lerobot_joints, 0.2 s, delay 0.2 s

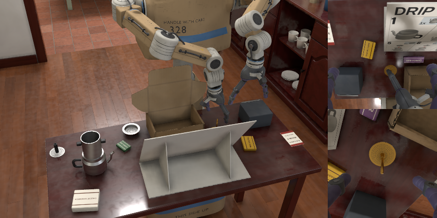R joints 84 -14 -111 73 -58 4 -24, 318 57 107, -8 19 -98, -93 -37 0, 92, tips 0 -55 146, 0 54 147. L joints 114 -9 -127 54 -71 42 -117, 480 99 299, 0 0 -100, 0 -100 0, 126, tips 0 75 146, 0 -74 147. Torso joints 557. Base. Camera 1451 -526 1091, -76 23 -61, 28 96 0
{"right_j1.pos": 83.9, "right_j2.pos": -13.6, "right_j3.pos": -111.2, "right_j4.pos": 72.8, "right_j5.pos": -58.4, "right_j6.pos": 4.2, "right_j7.pos": -24.2, "right_grip.pos": 73, "right_thumb_x.pos": 0.0, "right_thumb_y.pos": -55.0, "right_thumb_z.pos": 146.3, "right_index_x.pos": 0.0, "right_index_y.pos": 53.9, "right_index_z.pos": 146.8, "left_j1.pos": 114.2, "left_j2.pos": -9.2, "left_j3.pos": -126.6, "left_j4.pos": 53.7, "left_j5.pos": -70.6, "left_j6.pos": 42.1, "left_j7.pos": -117.5, "left_grip.pos": 100, "left_thumb_x.pos": 0.0, "left_thumb_y.pos": 74.6, "left_thumb_z.pos": 146.0, "left_index_x.pos": 0.0, "left_index_y.pos": -74.1, "left_index_z.pos": 146.5, "t1.pos": 556.9, "forward.pos": 0.0, "left.pos": 0.0, "turn_left.pos": 0.0}

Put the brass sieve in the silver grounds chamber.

{"right_j1.pos": 83.9, "right_j2.pos": -13.1, "right_j3.pos": -111.2, "right_j4.pos": 73.2, "right_j5.pos": -58.3, "right_j6.pos": 4.0, "right_j7.pos": -24.2, "right_grip.pos": 73, "right_thumb_x.pos": 0.0, "right_thumb_y.pos": -54.9, "right_thumb_z.pos": 146.4, "right_index_x.pos": 0.0, "right_index_y.pos": 54.2, "right_index_z.pos": 146.7, "left_j1.pos": 114.2, "left_j2.pos": -9.2, "left_j3.pos": -126.6, "left_j4.pos": 53.7, "left_j5.pos": -70.6, "left_j6.pos": 42.1, "left_j7.pos": -117.5, "left_grip.pos": 100, "left_thumb_x.pos": 0.0, "left_thumb_y.pos": 74.6, "left_thumb_z.pos": 146.0, "left_index_x.pos": 0.0, "left_index_y.pos": -74.1, "left_index_z.pos": 146.5, "t1.pos": 556.9, "forward.pos": 0.1, "left.pos": 0.0, "turn_left.pos": 0.0}
